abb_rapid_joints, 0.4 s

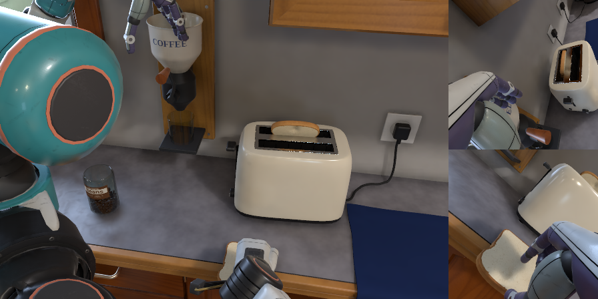R joints 69 58 -98 137 -160 45 -123, 377 -47 31, 17 17 -97, 67 70 24, 22, tips 15 19 122, 15 76 123, 6 36 87, -8 32 78, -18 32 70. L joints 103 62 -44 123 92 -115 56, 373 254 424, 0 0 -100, -100 0 0, 93, tips 15 10 122, 21 -103 119, 4 -105 123, -13 -106 119, -28 -102 98. Torso joints 455. Camera 44 -431 690, 48 67 -57, 82 -58 1
T_ROB_R: MoveAbsJ [69.1,57.5,-98.3,137.4,-160.4,44.6,-122.7], vmax, fine, tool0;
T_ROB_R: g_MoveTo 22.3;
T_ROB_R: Set_thumb [14.5,18.5,122.3];
T_ROB_R: Set_index [14.8,75.7,122.9];
T_ROB_R: Set_middle [6.2,36.0,87.1];
T_ROB_R: Set_ring [-8.3,31.5,77.9];
T_ROB_R: Set_little [-18.4,31.8,70.4];
T_ROB_L: MoveAbsJ [102.8,62.3,-43.9,122.9,92.0,-115.3,56.3], vmax, fine, tool0;
T_ROB_L: g_MoveTo 93.1;
T_ROB_L: Set_thumb [15.0,9.7,122.0];
T_ROB_L: Set_index [21.3,-103.4,119.1];
T_ROB_L: Set_middle [4.0,-104.9,122.9];
T_ROB_L: Set_ring [-12.6,-105.6,119.4];
T_ROB_L: Set_little [-28.4,-101.5,98.4];
Set_torso [454.9];

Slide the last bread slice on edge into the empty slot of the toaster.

T_ROB_R: MoveAbsJ [35.0,60.1,-67.0,138.4,-163.0,40.1,-138.1], vmax, fine, tool0;
T_ROB_R: Set_thumb [14.5,18.6,122.4];
T_ROB_R: Set_index [15.1,75.7,122.8];
T_ROB_R: Set_middle [6.1,36.0,87.2];
T_ROB_R: Set_ring [-8.3,31.5,77.7];
T_ROB_R: Set_little [-18.1,32.0,70.8];
T_ROB_L: MoveAbsJ [102.9,62.2,-43.9,122.9,92.0,-115.3,56.2], vmax, fine, tool0;
